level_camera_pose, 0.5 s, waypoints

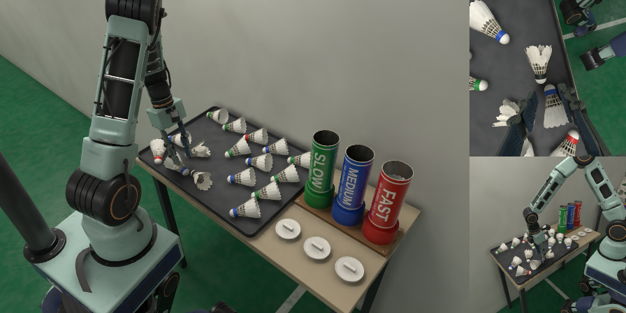R -218 753 881, 16 98 -14, -68 0 -73, 40. Camera 845, -4 66 75, 100 6 0
R446688470516598486432500427040

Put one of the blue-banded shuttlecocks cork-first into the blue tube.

R445703470515598486432500427040
